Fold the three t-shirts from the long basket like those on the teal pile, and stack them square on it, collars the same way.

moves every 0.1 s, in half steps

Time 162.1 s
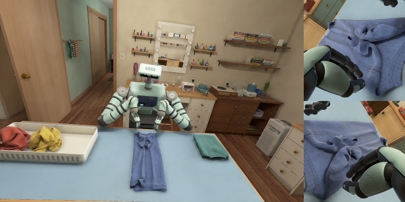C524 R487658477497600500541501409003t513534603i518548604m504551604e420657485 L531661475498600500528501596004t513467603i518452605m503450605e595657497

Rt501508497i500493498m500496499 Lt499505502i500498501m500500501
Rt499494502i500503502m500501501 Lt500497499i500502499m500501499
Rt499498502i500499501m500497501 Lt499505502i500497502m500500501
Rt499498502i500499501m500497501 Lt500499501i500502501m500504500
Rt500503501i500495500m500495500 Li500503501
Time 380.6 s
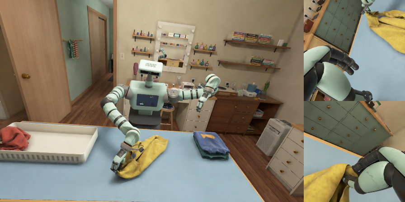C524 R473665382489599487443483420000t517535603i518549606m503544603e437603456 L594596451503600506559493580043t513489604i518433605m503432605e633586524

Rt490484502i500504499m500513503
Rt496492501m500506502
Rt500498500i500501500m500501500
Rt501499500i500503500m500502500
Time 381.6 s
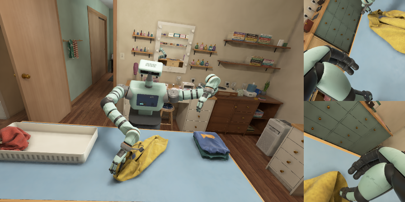C524 R473665382489599487443483420027t512520605i518559605m503559605e437603456 L594596451503600506559493580043t513489604i518433605m503432605e633586524

Rt500493500i500507500m500507500
Rt500494500m500506500
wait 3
Rt500498500i500502500m500502500
Rt500493500i500507500m500507500
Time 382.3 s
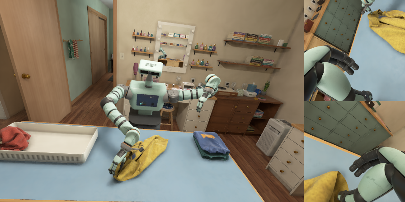C524 R473665382489599487443483420040t512513605i518566605m503566605e437603456 L594596451503600506559493580043t513489604i518433605m503432605e633586524

hold
hold
hold
hold
R499492504
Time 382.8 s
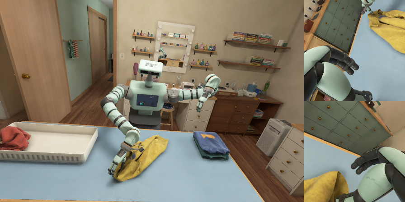C524 R473665382489599487443483420052t512507605i518572605m503572605e437603456 L594596451503600506559493580043t513489604i518433605m503432605e633586524

R497472507501494498500
R495448513503488499500
R494438515503486499500
R495436513503484499500
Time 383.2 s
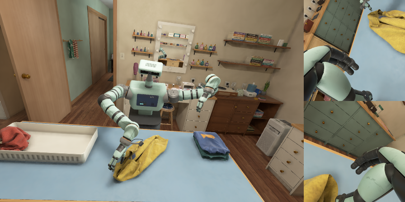C524 R473656384491599487449484416053t512507605i518572605m503572605e432598458 L594596451503600506559493580043t513489604i518433605m503432605e633586524

R495438513503484499500
R493440517503484497500i500499500 L494498500501498498500
R490442535509480499500 L471496497503496499500
R487442553513476501500t501501500m500499500e453460524 L447496494503494497500
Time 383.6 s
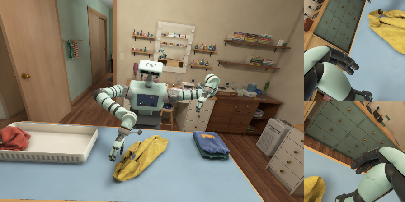C524 R472643389493599490461488409053t512507605i518572605m503572605e423590461 L592596451503600507558492581043t513489604i518433605m503432605e633587521

R489444560513474499500 L438496492503492497500
R488446562515472500500i500499500 L437496492505490498500
R488446562515472500500t500505500i500496500m500498500 L437498492505490498500
R489444560515472500500t500501500i500499500m500499500 L437498492503492497500
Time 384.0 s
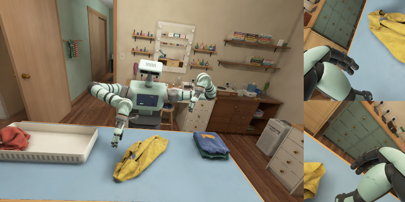C524 R469631403494600498481497402049t513508605i518570605m503571605e412582468 L578596449505599512552487585043t513489604i518433605m503432605e629587509

R491444561515472500500 L438498492503492497500
R491444561515474500500t500499500i499500500m500499500 L438496492505492498500
R490444563517474500500i500499500 L438496492504492500500
R492444563515472500500t500501500 L438496492503492499500
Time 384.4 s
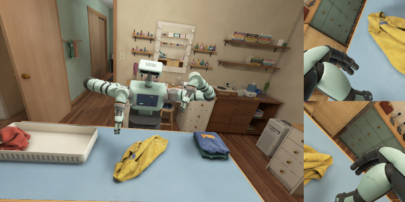C524 R466619417494600507502507400048t513509605i517569605m503570606e404577475 L565596447506599516546483587043t513489604i518433605m503432605e622584498

R492444563515472500500m500499500 L438496492503492497500
R491444561515472500500t500501500 L438498492505492498500
R491446561515472500500t500501500m500499500 L439498491505492498500
R491446561517472500500 L439498491503492499500
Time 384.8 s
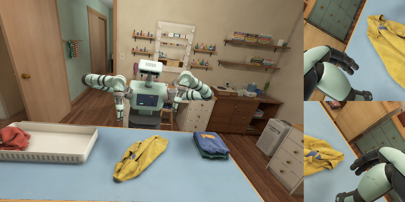C524 R464607431491598515524517404046t513510605i518569605m503569606e399573482 L551596445508598520540478589043t513489604i518433605m503432605e612579488

R491444559517474500500t500505500i500497500m500498500 L440498493503492499500
R493448555515476500500t500501500i500499500m500499500 L445498493503492499500
R497466535509484499500 L467498495503496499500e469498475
Re504494501 L491498501
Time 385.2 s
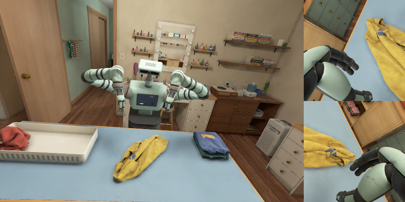C524 R461597441488597523540525412043t513512605i518567605m503568606e396569487 L540596443508597523535475590043t513489604i518433605m503432605e603576482

L501498503
R502500501
R501496498500498500500i500499500m500499500 L500496500497498501500t500499500
R502518486496492500500 L485518500497486501500i500501500m500501500
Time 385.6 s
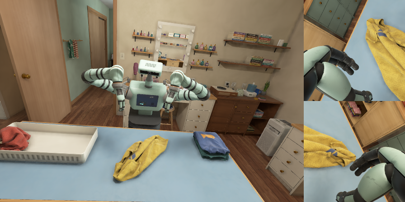C524 R462597441488596523541526412043t513511605i518567605m503567606e397570487 L540597443508597523535476591043t513488604i518433605m503432605e603578481

R505536467491484501500i499500500 L469534496498476499500t500500501i501500500
R505548457489480500500t500501500i500499500 L463544491498472499500t500495500i500504500m500502500
R504550452489480500500t500502500m500499500 L463546489496470500500t500498500i500502500m500502500
R503548454489478500500t500505500i500497500m500498500 L463546489496470500500t500492499i500505500m500503500
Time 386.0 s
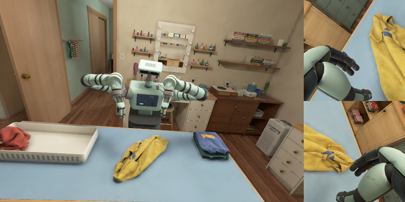C524 R462607431485598515552520417042t513512605i518566605m503567606e397576482 L532606441503597522515477596038t513486605i518435605m503434605e598578478

R505546457487478499500t500502500i500498500 L464544492497470501500t500499500i500501500
R505544457487480501500t500505499i500496500m500497499 L465544495496470500500t500496500i500503500
R505546457487480501500t500501500i500499500m500499500 L464544494496470500500t500501500i499500500
R505546455487480499500t500499500 L464546494497470501500t500501500i499500500m500501500
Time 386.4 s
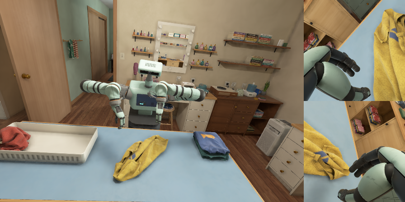C524 R462619420483598503565514426035t513516604i518563605m503564605e398584477 L524617440498598520492480598033t513482604i518438605m503436605e590578474

R503546454489480500500t500499500 L464546494497472501500t500501500i501500500
R505546457489480500500 L463544491496472500500i501501500m500502500
R506546457487480499500m500499500 L464544492496470500500t500499500i500502500m500502500
R506546457487480499500i500499500 L464544494496470500500t500495499i500503499
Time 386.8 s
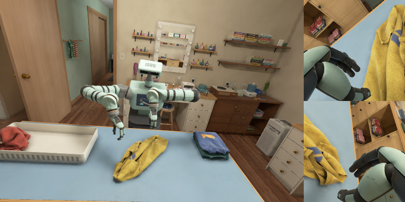C524 R463630409483598493576508436036t513515604i518564605m503564606e400593473 L515628438494598518470481593032t513483604i518438605m503438605e580578470

R506546457489478500500i500500501 L464544494496470500500t500498500i500502500m500502500
R505546457488478502500t500505500i500497500m500498500 L464544494497470501500t500496500i500503500
R505546455487480501500t500502500i500498500 L464546492497470501500t501490498i500507499m500504499e444522484
R505546455487480499500t500506499i500495499m500497499e525544482 L464544492496472500500t500499500i500501500m500501500
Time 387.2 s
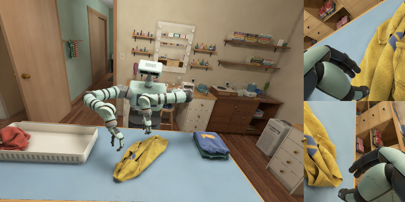C524 R463641398485597482586504449032t513518604i518562605m503562605e403603468 L506639437490599514448483584023t513478604i518443605m503441605e567580467

R505548455489480500500t500499500i500499500m500499500 L467546491496472499500t500503500e441524491
R506548459487480501500i500501500 L470548494496470499500t499505501i500497501
R506566464488478504500 L475566498496470499500
R505566457488478504500i500501500 L477564493494472498500
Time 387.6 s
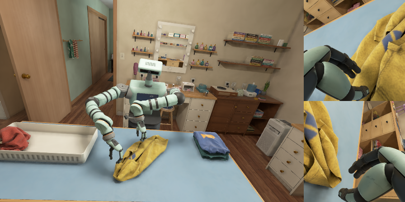C524 R464654387488595472593501464031t513518604i518561605m503561605e410612465 L498651436489599509430486570026t513480604i518441605m503441605e554585466

R506566457490480504500 L478562491496474499500
R503554475492488503500 L487548495498484499500
R501538496 L499532502
R502528505 L502528505
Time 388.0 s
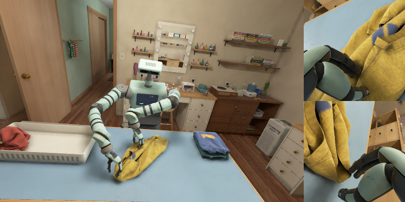C524 R464667380489594466596501473032t513517604i518562605m503561605e417621463 L495663434490599506422488561026t513480604i518441605m503441605e546592465

R502530505 L502528505
R501534503 L501528503
R502532501 L502528501e500532494
R501516503 L502516501
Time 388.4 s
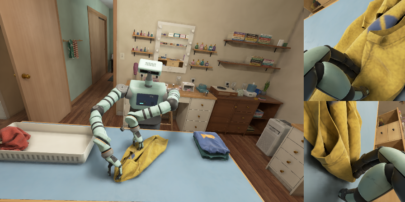C524 R464675380489593466596501473032t513517604i518562605m503561605e418625463 L495670434490599506422488561026t513480604i518441605m503441605e545597464

R501502503
hold
hold
R501498503
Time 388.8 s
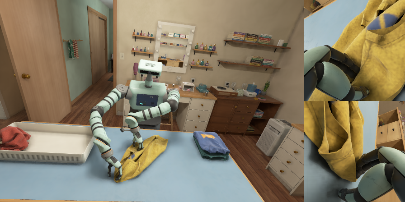C524 R464675380490593466596501473031t513517604i517561605m503561605e418626463 L495671434490599506422488561026t513480604i518441605m503441605e546598464

hold
L504498501
L506498502
hold
hold
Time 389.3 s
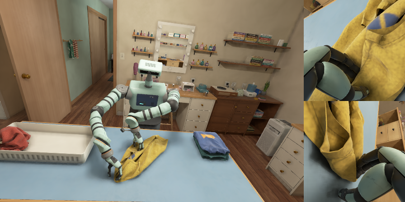C524 R464675380490593466596501473032t513517604i518561606m503561605e418626463 L495671434490599506422488561026t513480604i518441605m503441605e546598464

hold
Ri501501501
hold
Ri501500500m500499500 Lt500499500i500501500
Rt500510499i500494499m500496499 Lt501488497i499508498m500504499
Rt500502500i500497500m500497500 Lt502477493i499515496m500508498
Rt500506499i500495499m500498499 Lt503473490i499518494m500510497
Rt501515496i500488497m500494498 Lt502483494i500511496
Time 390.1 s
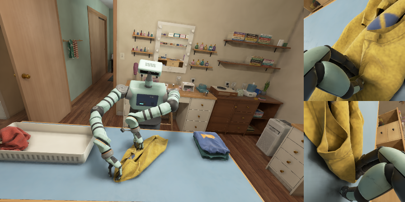C524 R464675380490593466596501473024t513522604i518558605m503558605e418626463 L495671434490599506422488561002t514464600i517452603m503448603e546598464

Rt500499500i501500500m500501500 Lt501494499i500505499m500502500
Ri500502501m500501501 Li500506498m500501500
Rt500500501i500499500m500500501 Lt500497500i500505499m500501501
Rt500498501i500501501m500499501 Lt500500501i500504500m500501501
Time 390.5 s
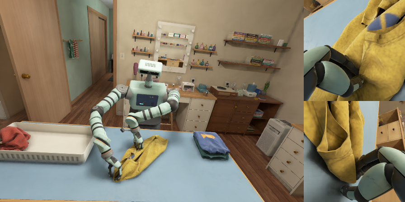C524 R464675380489593466596501473019t513524604i518554604m503557605e417626463 L495671434490599506422488561000t514463601i518451604m503450603e546598464

Rt500505499i500498499m500498499 Lt500502501i500502500m500500501
Rt501515495i500490497m500494498 Lt500499500i500504499m500501500
Rt500501501i500499501m500496500 Lt500501500i500502499
Rt501508497i500496499m500497499 Lt500502501i500501500
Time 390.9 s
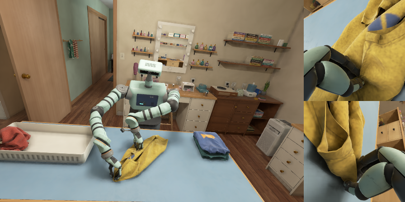C524 R464675380489593466596501473004t514533602i518548603m503552604e418626463 L495671434490599506422488561001t513465602i518452604m503451604e546598464

Rt502520491i499487495m500493498 Lt500503501
Rt505532481i499479489m501488495 Lt500496499i500504499m500502500
Lt501486494i499510496m500505498
Ri499479489m500492497 Lt502481491i499513494m501506497
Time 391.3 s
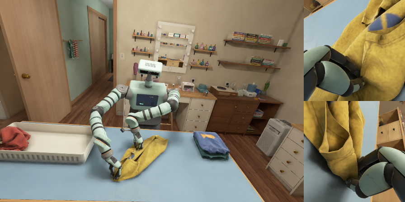C524 R464675380489593466596501473000t513538601i517548603m504546603e418626463 L495671434490599506422488561000t513465603i517454604m503453604e546598464

Rt504525485i499480490 Lt502483492i499512495m501505498
Rt505527483i499478489m500491496 Lt504474486i499518491m501507497
Rt505528482i498477488m501491496 Lt505469480i499522487m500510495
Ri498476488 Lt506469479i499523487m500510495
Rt504529481m500491495 Lt506468479i499524487m500510495
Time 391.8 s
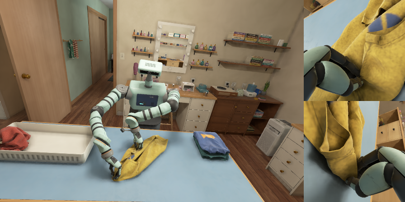C524 R464675380489593466596501473000t514538601i518547604m504545603e418626463 L495671434490599506422488561000t512464602i517453604m504455603e546598464

Rt504529481i498476487
Rm500490495 Li499525486m500510495
Rt505530480i498475486
Lt506467478m501510495
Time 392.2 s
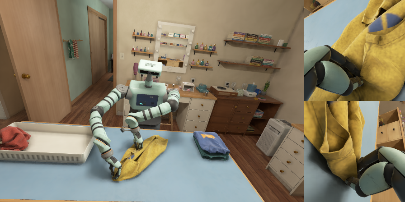C524 R464675380489593466596501473000t513538601i518547604m503544603e418626463 L495671434490599506422488561000t513463602i517453605m502457602e546598464

Li498526486
hold
Li498527485
Lt506466477
R501478507502502501500 L506480502499504502500m502508496
R502452512504508500500 L510458502501508503500
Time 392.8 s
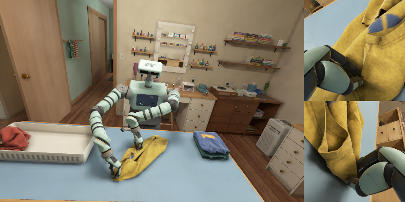C524 R464674380489594467596502472000t514538602i518547605m503544603e417625463 L496670434489599506423488562000t513464603i518454605m502459602e547597464

R506436513505512498500e490462498 L513446501502510501500
R506432513505512498500m501490495 L514446502502512501500
R504434512505510498500 L514446502502512501500
R504436510505510498500 L513444501502510501500t506465477
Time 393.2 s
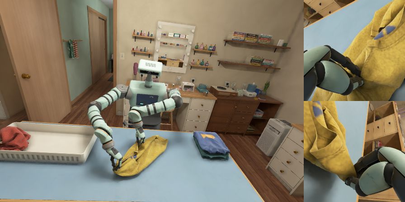C524 R465660383488595471593501464000t514538602i518547605m506544604e414616463 L498658434489599508428486569000t513464603i518454605m502459603e553589464

R503436510505512498500 L511444500501510503500
R503438510505512498500 L510446502501512503500
R501454507 L507462503i497528484m502508495
R502480505 L504482501t506465476
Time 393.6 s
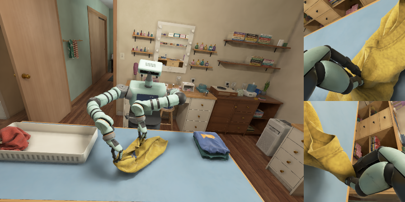C524 R465648385487596475590501457000t515538602i519547605m506544604e412610464 L500648434488599510434485573000t513463603i518454605m503458603e557583466

Lm501509495
L501498503
hold
L503496503500502500500m499510494
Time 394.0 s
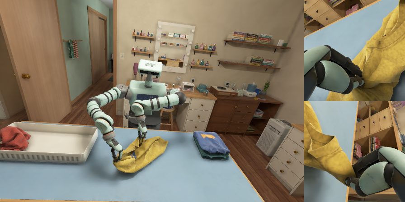C524 R465648385487596476590501457000t515538602i519547605m506544604e412609463 L500648434488599510434485573000t514464603i519454606m505458603e557583466

hold
R505494504
R505494504
hold
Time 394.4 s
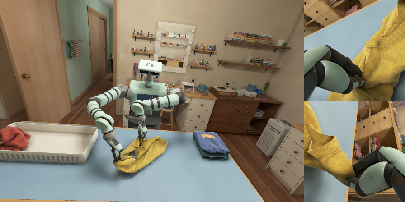C524 R465648385487596476590501457000t515538602i519547605m506544604e412609463 L500648434489599510434485574000t514464603i519454606m505458603e557583466

hold
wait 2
R506464513503510497500 L519466501496508499500
R510432523507520494500 L536432502493516495500e545474507
R512420529507524494500e496448505 L543422505493520495500
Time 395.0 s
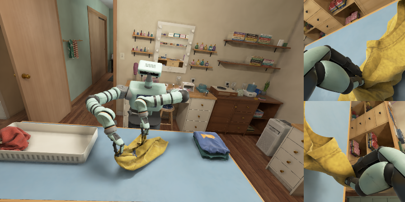C524 R467640388488597480586500448000t515538602i519547604m506544604e411606464 L506639433491599508440488579000t514464603i519454606m505458603e562580467

R511422526509524495500 L543424500493520495500
R508416527507522494500 L543420500491520494500e547472517
R508428527509522495500 L544430503493520495500
R511422522509522495500 L542424498493520495500
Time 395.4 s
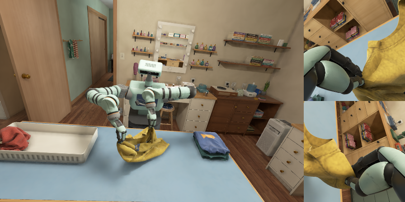C524 R469622394489599488575500434000t514538602i519547604m506545604e410594466 L515622432495600503453495588000t514464603i519454606m505458603e573573471

R511420522507522494500 L541422499493520495500
R509420525507522494500 L542424504491520494500
R511420526506522496500 L542422504491520494500
R513424527500522494500 L540426501491518494500e537496515
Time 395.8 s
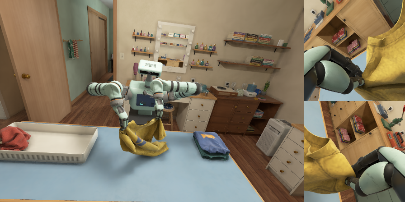C524 R472605400492599494563500422000t514538602i519547604m506545604e412584467 L525605431499600497468503595000t514464603i519454606m505458603e584567476

R515428528495520491500 L538430498491514496500
R514430529493520491500 L536432497490512498500
R513432531493520491500 L536432497490514498500
R514430529492520493500 L538432498488514497500
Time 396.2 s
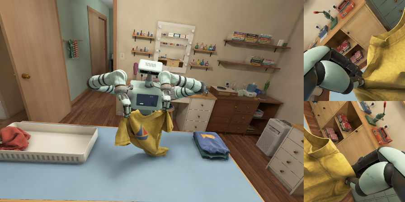C524 R476590406498599489549492413000t514538602i519547604m506545604e412575471 L533590429500599489478511597000t514464603i519454606m505458603e591566481

R514430529492520493500t504531479 L538432498488512497500
R514430529493520491500 L538432498491512496500
R514432529493520491500 L538432498491514496500
R512432529493520491500 L535432499488514497500
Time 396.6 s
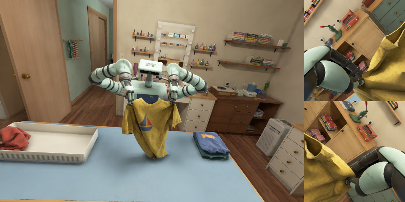C524 R479575411502599483534484407000t514538602i519547604m506545604e414567475 L542575427501598481489519598000t514464603i519454606m505458603e597565485

R512432529492520493500i497475486 L535430499488512497500e513506505
R512432529489518496500e518460520 L532430496486506498500
R508432527486518497500 L528434494486502498500
R506432528484518498500 L525434497486500498500
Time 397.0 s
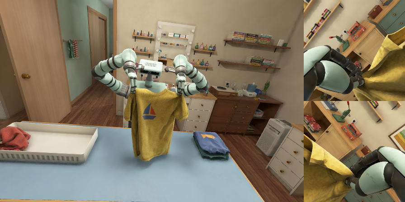C524 R482560417503597474520474405000t514538602i519547605m506545604e417558480 L549560425501596472493528596000t514464603i519454606m505458603e599564487

R506432528484518498500 L523432496484500498500
R507432526484518496500 L526432495484500498500
R508438523486516497500 L526438495486500498500
R505460515492510499500 L516460498489500500500
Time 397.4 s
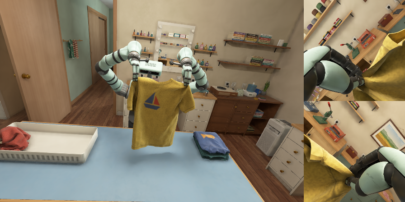C524 R484547421501593464508464407000t514538602i519547605m507545604e422551484 L554547423502592462494538592000t514464603i519454606m505458603e598561489

hold
hold
hold
R499498504 L499496504
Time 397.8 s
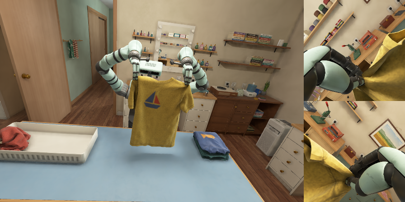C524 R484547421501593464507464407000t514538602i519547605m507545604e422550485 L554546423502592461494539592000t514464603i519454606m505458603e598561489

hold
L500496506
L497494507
hold
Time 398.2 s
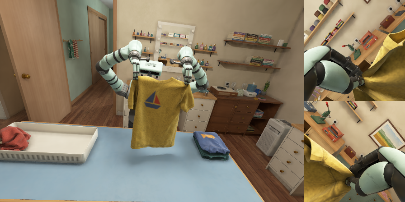C524 R484547421501593463507463407000t514538602i519547605m507545604e422550485 L554546423502592460493540592000t514464603i519454606m505458603e598561489

hold
hold
hold
hold
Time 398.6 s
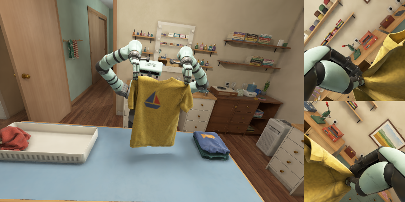C524 R484547421501593463507464407000t514538602i519547605m507545604e422550485 L554546423502592461494539592000t514464603i519454606m505458603e598561489

hold
hold
hold
hold
